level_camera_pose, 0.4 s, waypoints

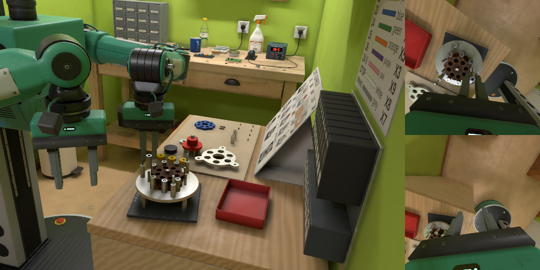R -203 321 501, 0 100 0, -96 0 -28, 46. L -105 366 700, 0 100 0, -99 0 -11, 13. Camera 503, 2 41 91, 100 -6 0
R449580375500600500404500472046 L474591425500600500401500489013

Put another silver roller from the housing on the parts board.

L479582433500600500401500490010
